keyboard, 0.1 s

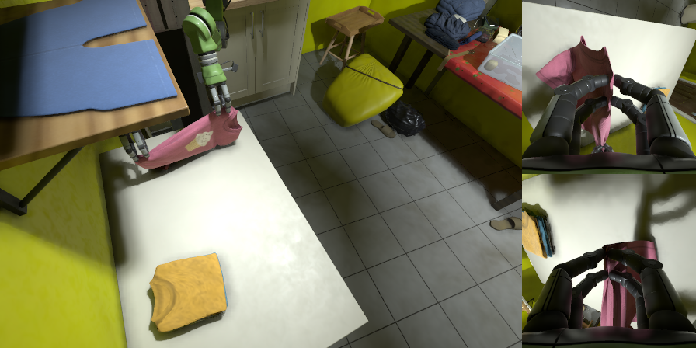R -384 647 492, 19 90 -40, -39 45 81, 1, tips 18 -11 145, 18 6 142, -18 7 143, -18 -8 144. L -121 582 638, 20 89 -42, 38 -46 -80, 0, tips 18 9 144, 18 -7 142, -18 -8 143, -18 8 143. Base. Camera 792, 2 84 55, 100 -2 0

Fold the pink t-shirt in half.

R> d4 f1 s9 i1 x1 L> d6 f10 s10 i1 x1
